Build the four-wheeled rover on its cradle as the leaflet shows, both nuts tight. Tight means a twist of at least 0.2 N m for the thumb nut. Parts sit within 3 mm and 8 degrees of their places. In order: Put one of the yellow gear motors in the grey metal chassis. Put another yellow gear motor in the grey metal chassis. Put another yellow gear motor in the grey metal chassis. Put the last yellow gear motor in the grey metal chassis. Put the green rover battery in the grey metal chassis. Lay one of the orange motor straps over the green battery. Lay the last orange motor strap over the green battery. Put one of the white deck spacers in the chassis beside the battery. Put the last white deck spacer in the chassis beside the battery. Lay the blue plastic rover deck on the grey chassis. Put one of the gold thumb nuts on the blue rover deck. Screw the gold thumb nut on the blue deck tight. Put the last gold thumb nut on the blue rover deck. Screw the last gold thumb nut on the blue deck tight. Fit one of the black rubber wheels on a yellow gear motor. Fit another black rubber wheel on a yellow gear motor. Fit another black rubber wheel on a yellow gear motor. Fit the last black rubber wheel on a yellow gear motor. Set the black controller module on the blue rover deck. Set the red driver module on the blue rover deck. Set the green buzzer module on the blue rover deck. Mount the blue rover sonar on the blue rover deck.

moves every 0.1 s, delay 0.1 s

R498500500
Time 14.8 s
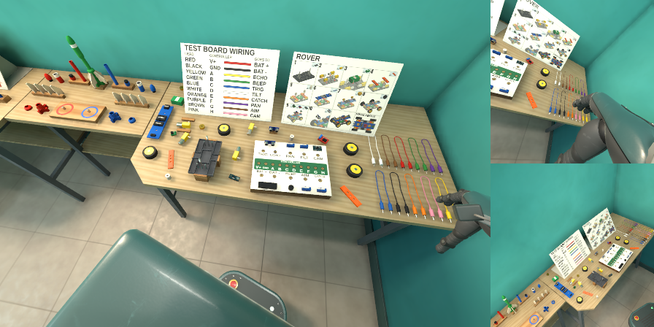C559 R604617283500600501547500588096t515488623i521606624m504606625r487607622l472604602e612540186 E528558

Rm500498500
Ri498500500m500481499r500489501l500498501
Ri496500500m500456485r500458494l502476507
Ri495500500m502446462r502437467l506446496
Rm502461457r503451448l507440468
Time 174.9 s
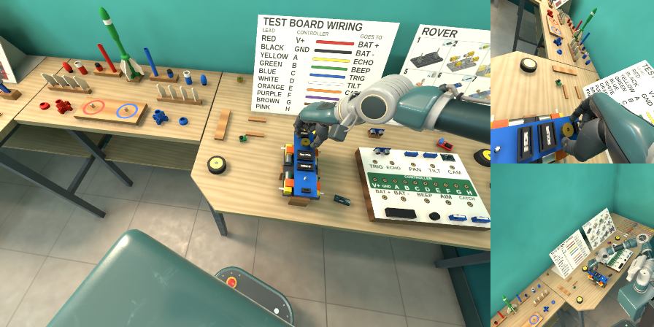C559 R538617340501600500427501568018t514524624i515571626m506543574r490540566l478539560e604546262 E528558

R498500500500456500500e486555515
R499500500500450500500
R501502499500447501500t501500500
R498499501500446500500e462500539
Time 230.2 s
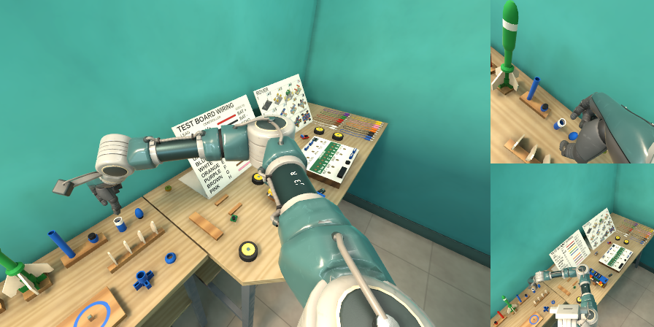C538 R401615346495600495414498552026t515518624i515576625m506544574r490540566l479539559e508562345 E448537

hold
hold
hold
hold
R503500513500506500500
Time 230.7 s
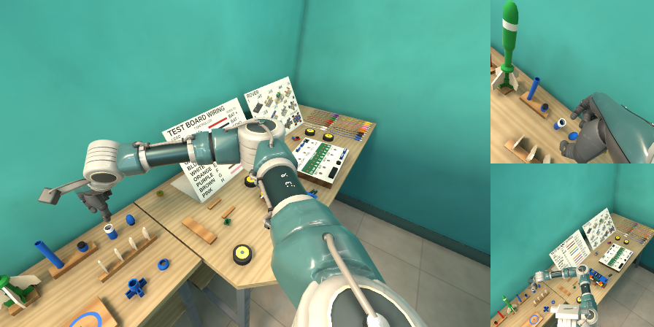C537 R399615344495600495413498550026t515518624i515576625m506544574r490540566l479539559e506562345 E447537

R507502530500513500500
R512508548500521499500
R514513559500527499500
R515518564501530499500e492504499
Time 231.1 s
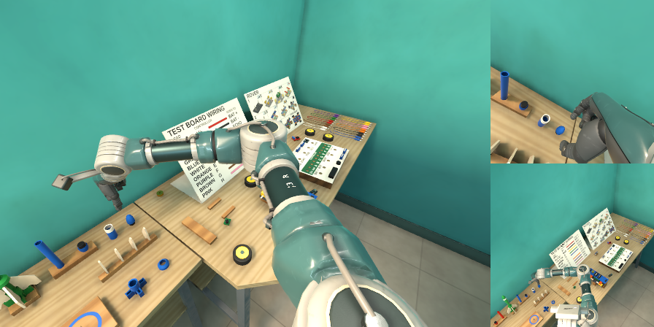C537 R402617360494600495427499568026t515518624i515576625m506544574r490540566l479539559e507563345 E447537

R515522564502531498500
R514524563502530497500
R513529560502527496500
R512535552502523496500
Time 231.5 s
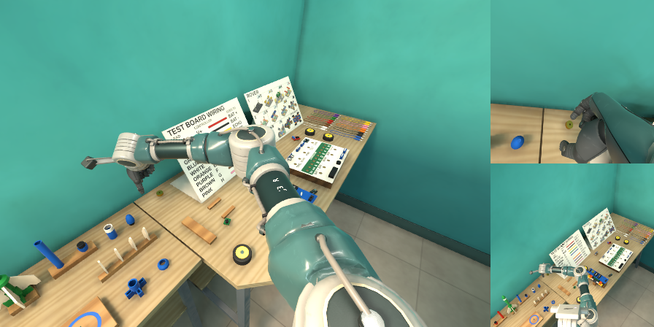C537 R408627388496600498463500593026t515518624i515576625m506544574r490540566l479539559e501566344 E447537

R510539542502519497500
R506531523502511498500
R502518507501504499500
R501507499501501500500
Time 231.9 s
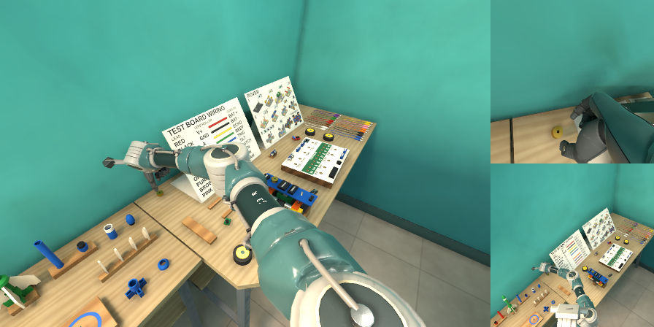C537 R412641403500600499485501599026t515518624i515576625m506544574r490540566l479539559e489574339 E447537

hold
hold
hold
R499506498
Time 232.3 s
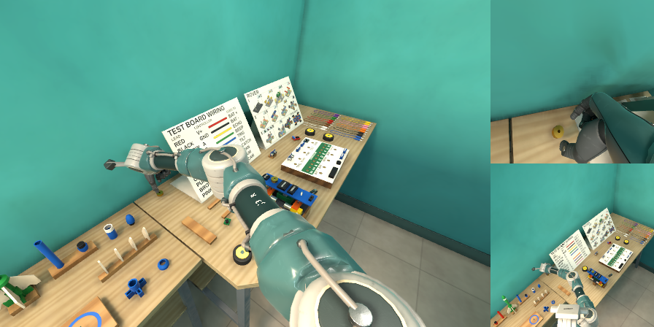C537 R412642403500600500485500599026t515518624i515576625m506544574r490540566l479539559e488575339 E447537

R499512498e491505495
R499517498
R499518498501500500500
R500515498
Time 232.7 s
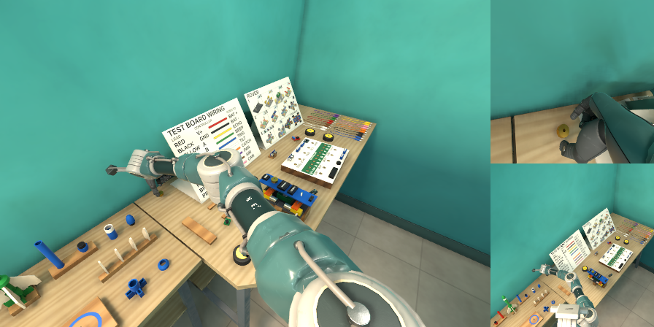C537 R411649403500600500485500599026t515518624i515576625m506544574r490540566l479539559e486577337 E447537

R501509498
R501503498
hold
hold
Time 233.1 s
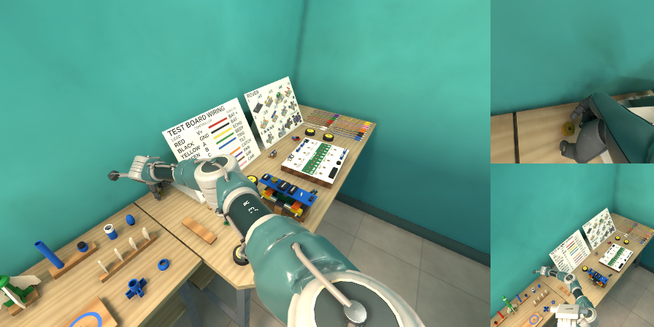C537 R411653403500600500485500599026t515518624i515576625m506544574r490540566l479539559e484580336 E447537

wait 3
R501498498
hold
hold
R501499498
Rt500503500i500498500
Rt500505500i500496500
Ri500496500
Rt500504500i500496500
Rt500503500i500496500
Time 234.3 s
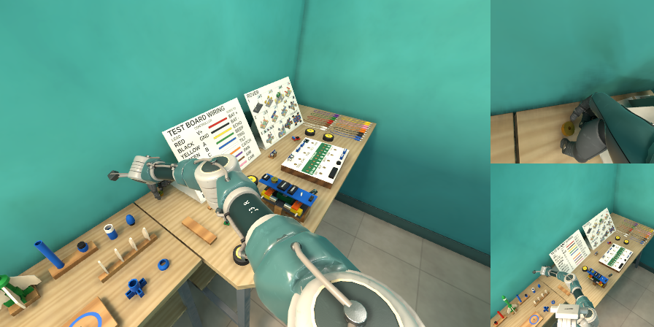C537 R411652403500600500485500599020t515523624i515572625m506544574r490540566l479539559e484580336 E447537

Rt500503500i500496500
Rt500503500i500496500
Rt500503500i500496500
Rt500503500i500496500
Rt500503500i500495500
Rt500501500i499500500
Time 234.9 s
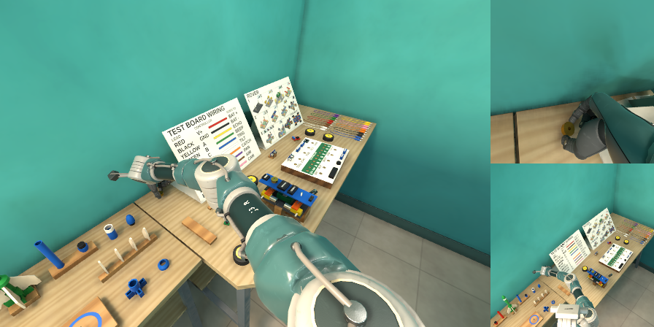C537 R411653403500600500485500599012t515527624i515566626m506544574r490540566l479539559e484580336 E447537

Rt500505499i501494498
Rt501512497i502488496m500500497r500500497l500500498
Rt502516495i503483495l501500497
Rt501516495i502485495m500500497r500500497
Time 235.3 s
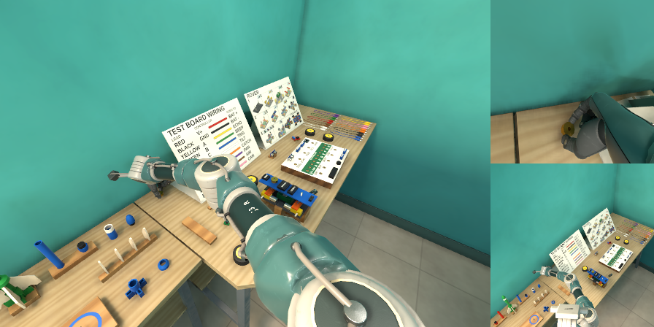C537 R411653403500600500485500599010t515528624i515564625m506544572r490540564l479539558e484580336 E447537

Rt501516495i502485495m500500497r500500497l501501497
Rm500500497
Rm500500497r500500497l500500498
Rm500500497r500501497l500500498
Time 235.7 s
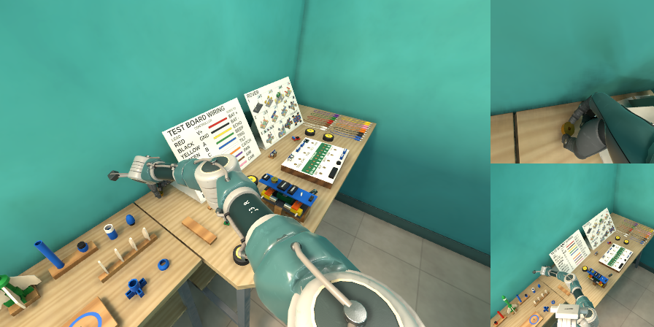C537 R411653403500600500485500599010t515529624i515564625m507544569r490540561l479540555e484580336 E447537

R501497498
R501491498m500500497r500501498l500501498
R502483497500499500500
R506469492500490500500
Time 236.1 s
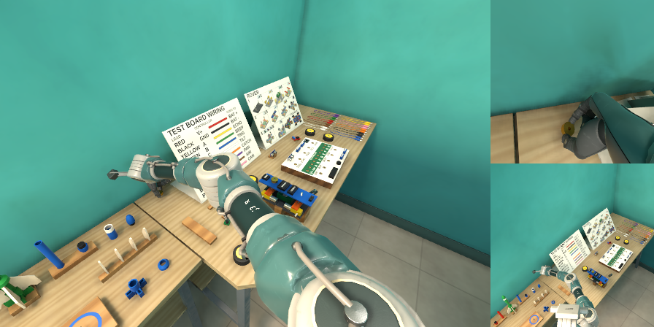C537 R411650402500600500485500599010t515529624i515564625m507544565r490541558l479540552e485579336 E447537

R512458485500481500500m500501498r500501499l500501499
R520455476500473500500e555474520
R525459467499467500500
R529464462499464500500r499501499
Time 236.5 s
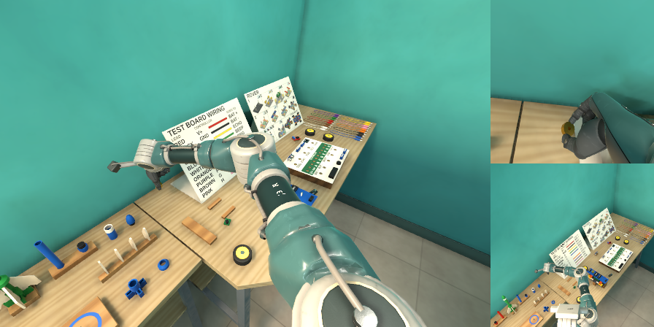C537 R417634395500600501456499590010t515529624i515564625m507545563r490542557l478541551e502571344 E447537

R530468460499462500500
R531472459499462500500
R532474458499462500500
R533476456499464500500
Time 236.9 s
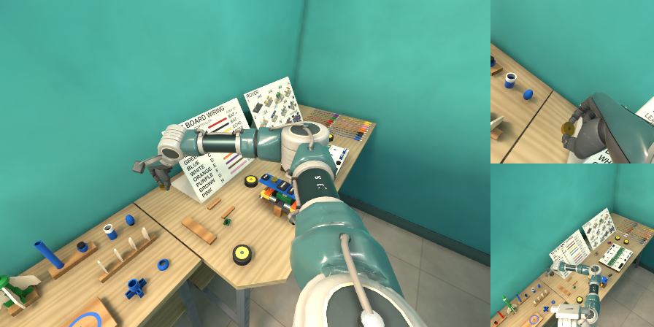C537 R430621379500600501416499554010t515529624i515564625m507545563r490543556l478541551e528565345 E447537

R533478456499466500500
R528482463498473500500
R519488475498482500500
R510495486499490500500
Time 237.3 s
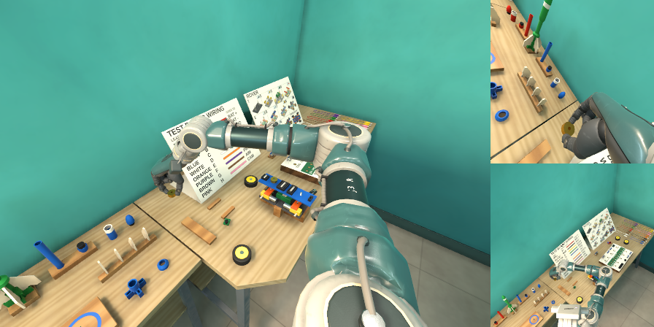C537 R442613363499600501401499513010t515529624i515564625m507545563r490543556l478541551e545563342 E447537

R503498493
hold
hold
hold
B498497496
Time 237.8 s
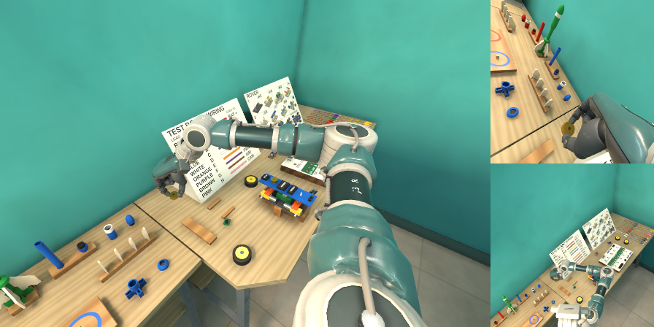C537 R444612361499600501400499508010t515529624i515564625m507545563r490543556l478541551e548563341 E447537

B493490487
B486480474
B480471462
B474464452
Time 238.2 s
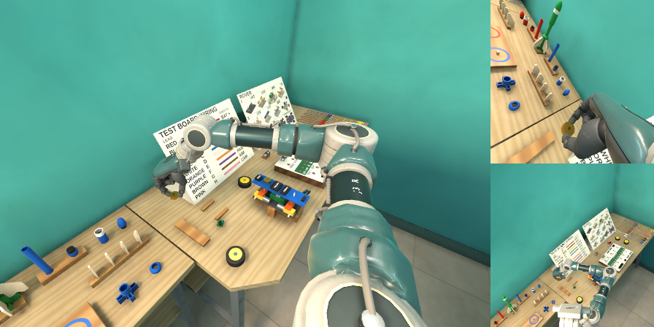C537 R445612361500600501400500508010t515529624i515564625m507545563r490543556l478541551e550563341 E447537

B470460446
B469459443
B470459443
B472462447
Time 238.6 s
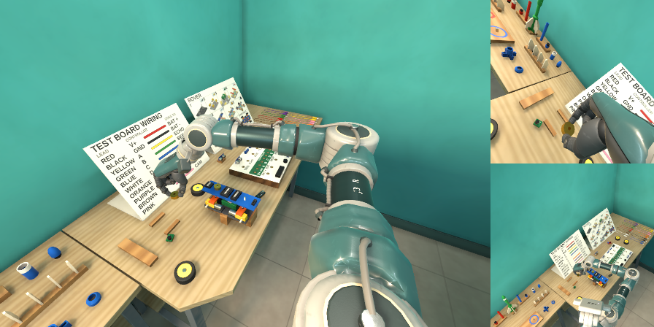C537 R444612361499600500400499508010t515529624i515564625m507545563r490543556l478541551e548563341 E447537

B475467454
B481474464
B487482476
B494492489
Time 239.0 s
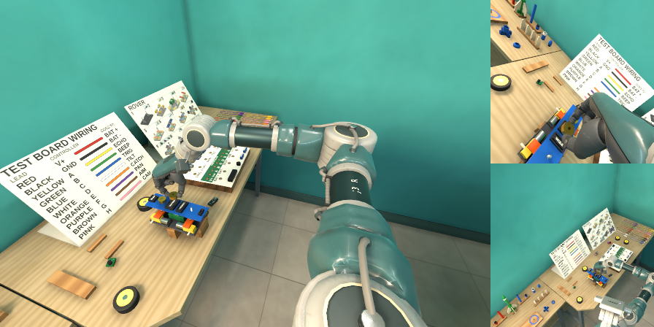C537 R443612361499600500400499508010t515529624i515564625m507545563r490543556l478541551e547563341 E447537

hold
hold
hold
hold
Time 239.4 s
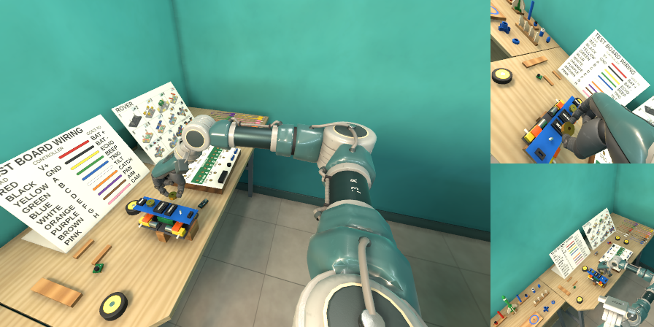C537 R444612361500600501400499508010t515529624i515564625m507545563r490543556l478541551e548563341 E447537

hold
hold
hold
hold
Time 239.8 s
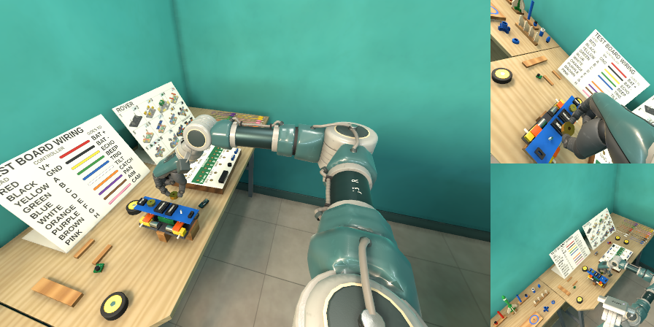C537 R444612361499600500400499508010t515529624i515564625m507545563r490543556l478541551e548563341 E447537

R505498489500491500500
R511497478500480500500
R515499469500470500500
R516501466500462500500
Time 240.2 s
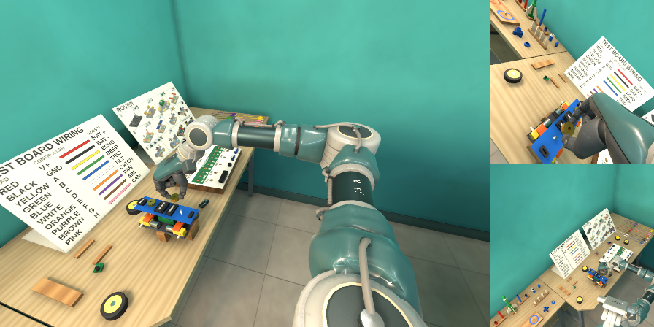C537 R446612357500600500400500494010t515529624i515564625m507545563r490543556l478541551e550563340 E447537

R514506474499459500500
R510510486499458500500
R500511507499457500500
R492511524500458499500e447507514
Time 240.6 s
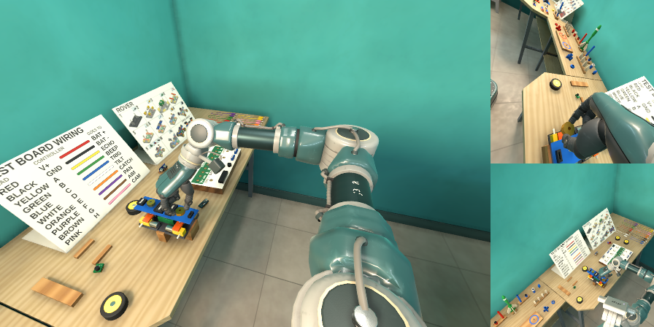C537 R452614347499600500420500440010t515529624i515564625m507545563r490543556l478541551e548565341 E447537

R487513532500461499500e438506512
R487513530500467499500e441504507
R493513518500480499500e460507503
R498509506e484505500
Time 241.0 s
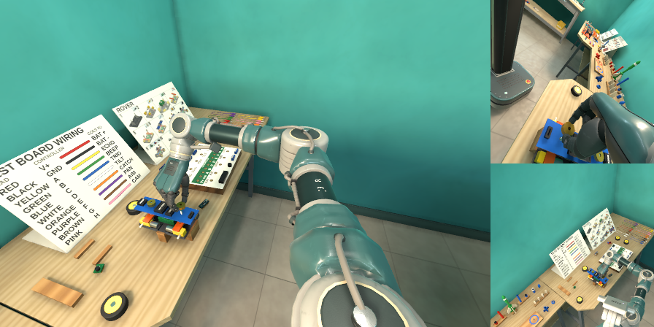C537 R448620359500600500464499407010t515529624i515564625m507545563r490543556l478541551e525567346 E447537

R502505500t500515495i503484495
R501501498501500500500
hold
hold
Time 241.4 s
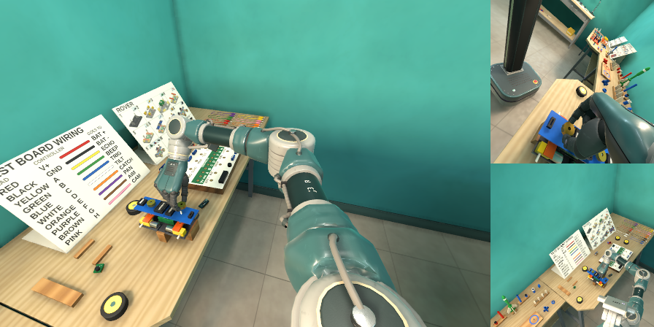C537 R448623360500600500470500405010t515529624i516564625m507545563r490543556l478541551e521569346 E447537

hold
hold
R500500499
R499500499
hold
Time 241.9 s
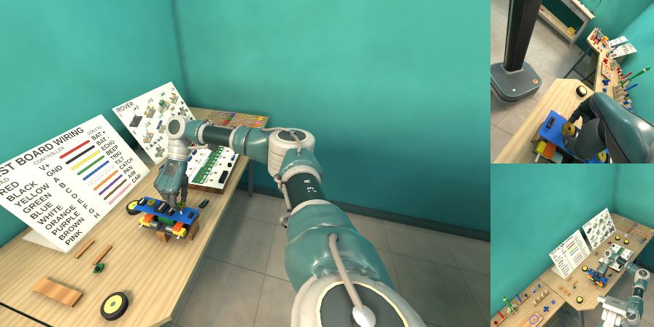C537 R447623361500600500470500405010t514529623i516564625m507545563r490543556l478541551e521569346 E447537

hold
Rt503516496
hold
R500500498
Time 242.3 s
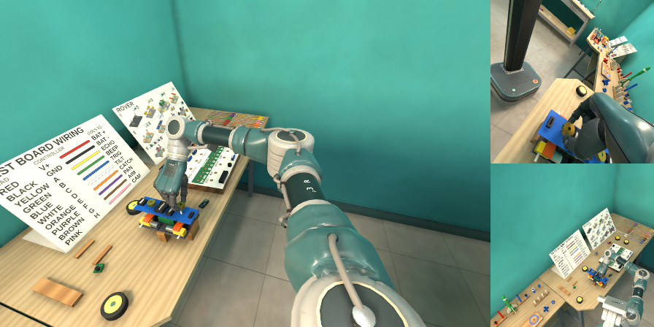C537 R447623361500600500470500405010t515529624i516564625m507545563r490543556l478541551e521569346 E447537

R499501497
R499502496
R499503496501500500500
R499503497
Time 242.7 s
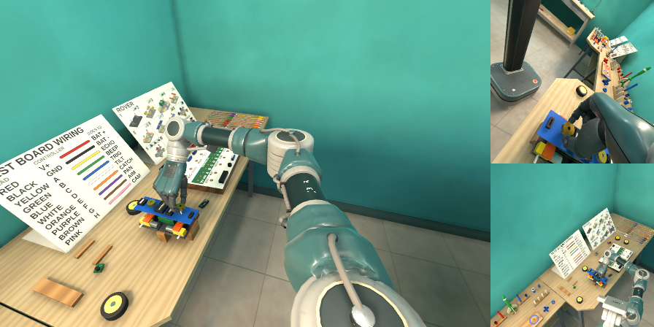C537 R447624360500600500470500405010t515529624i516564625m507545563r490543556l478541551e521569346 E447537

R500504498
R500505498
R500505499
R500505499
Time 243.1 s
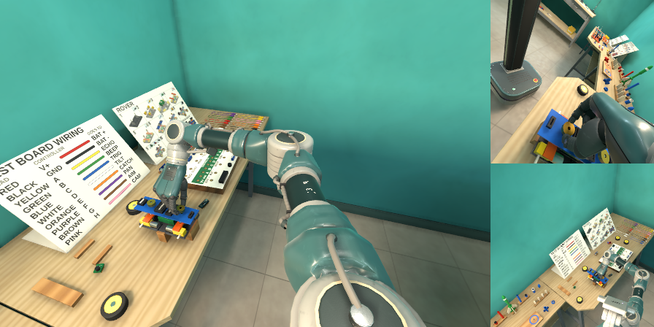C537 R446626360500600501470501405010t515529624i516564625m507545563r490543556l478541551e521570346 E447537

R500498498
hold
hold
hold
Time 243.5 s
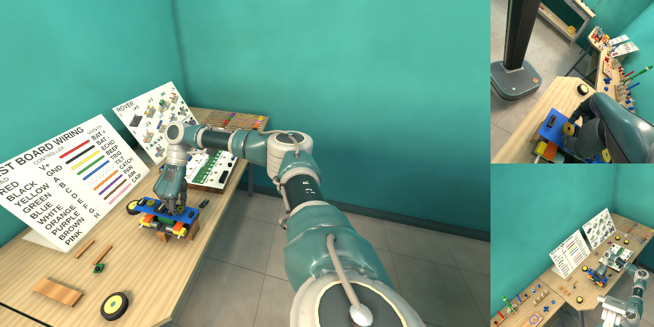C537 R447627359500600501470501405011t515529624i516564625m507545563r490543556l478541551e521570345 E447537

hold
hold
R500498498
R500496497500500499500
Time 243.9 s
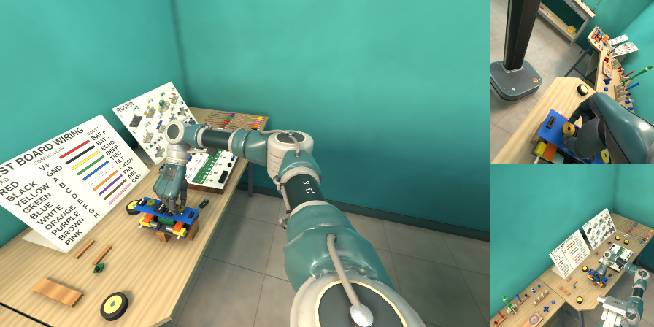C537 R446626360500600501470501405010t515529624i516564625m507545563r490543556l478541551e521570346 E447537

R500496497
R500500498
R500503499
R500505499
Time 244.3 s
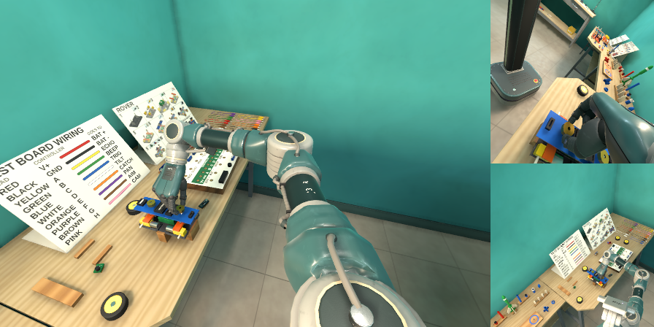C537 R446626359501600501470501405010t515529624i516564625m507545563r490543556l478541551e521570346 E447537

R500499499
hold
hold
hold
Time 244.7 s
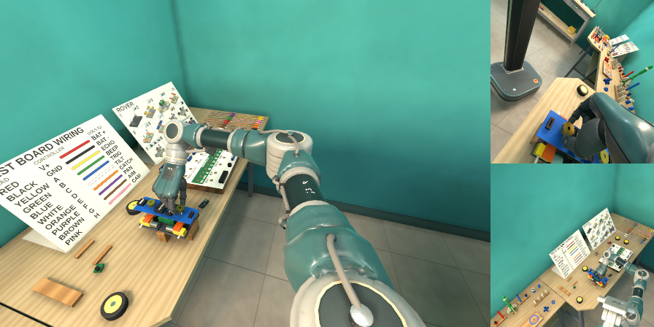C537 R446626359501600501470501405010t515529624i516564625m507545563r490543556l478541551e520570346 E447537

hold
Rt502516495i501485495
hold
R501500498
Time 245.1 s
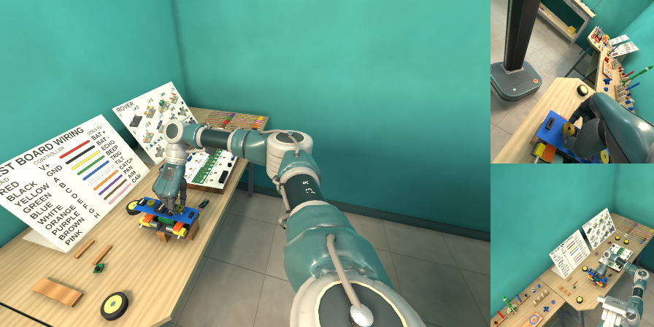C537 R446626359501600501470501405010t516529624i515564625m507545563r490543556l478541551e520570346 E447537

R502501498
hold
R501501499
R500501500
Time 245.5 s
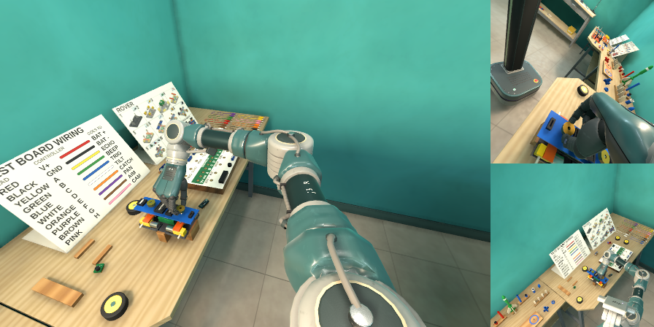C537 R447626359501600501470501405010t516529624i515564625m507545563r490543556l478541551e521570346 E447537

R499501500
R499500499
R499500498
R499499498
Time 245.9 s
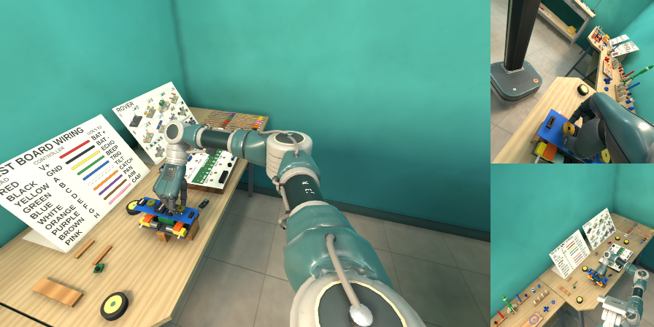C537 R446626360501600501470501405010t516529624i515564625m507545563r490543556l478541551e520570346 E447537

R499500497
hold
R500501496
hold
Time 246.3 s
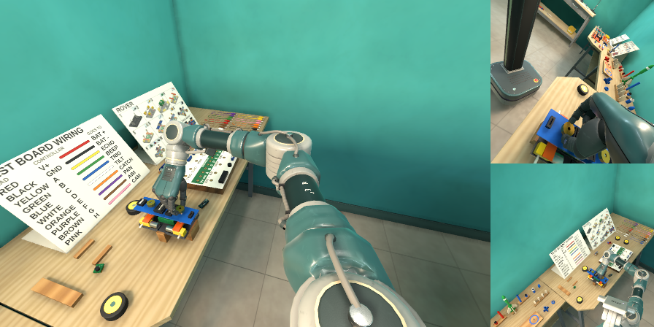C537 R446626359501600501470501405011t516529624i515563625m507545563r490543556l478541551e520570345 E447537

R501500496
R501500496
R501501497
R501500498t501517495i502487496
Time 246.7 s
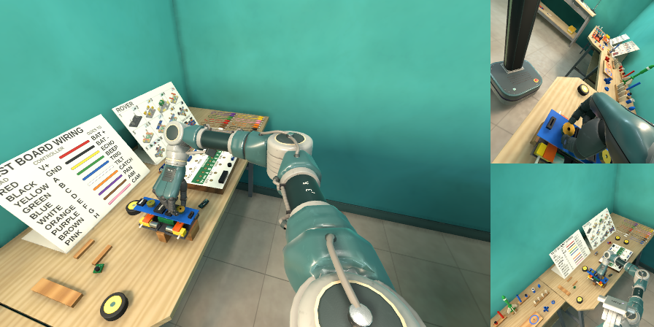C537 R446627359501600501470501405011t516528624i515562625m507545563r490543556l478541551e521570345 E447537

R501500498
hold
R500501498
R499501498
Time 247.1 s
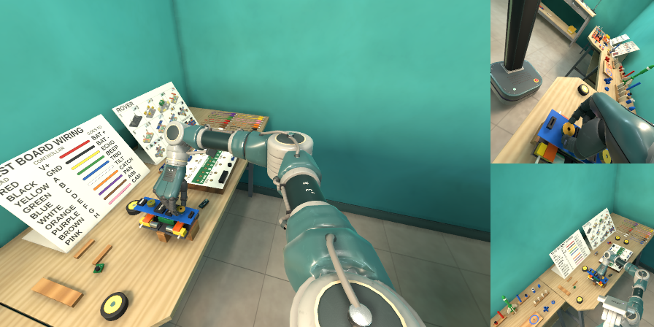C537 R447627359501600501470501405011t515528624i515563625m507545563r490543556l478541551e521570345 E447537

hold
R500500498
hold
hold
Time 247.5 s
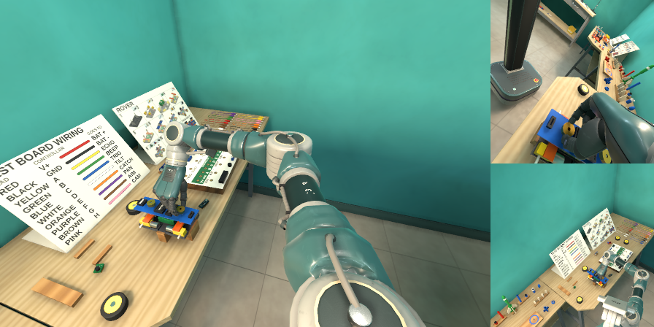C537 R446627359501600501470501405011t515528624i515563625m507545563r490543556l478541551e520571345 E447537

R500501498
R500502498t501518495
R500503498
R500503497501499500500
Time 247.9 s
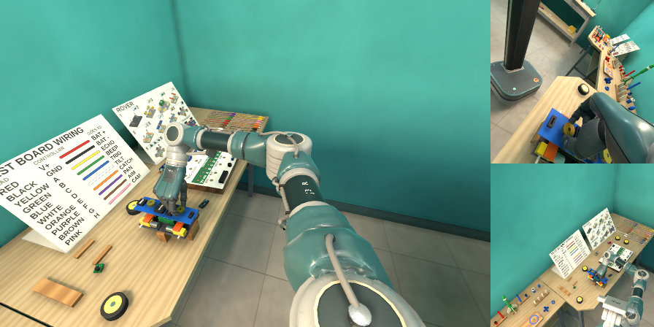C537 R446628359501600501470501405011t515528624i515563625m507545563r490543556l478541551e520571345 E447537

R501503497
R501502497500500500500
R500499498t502518495
hold
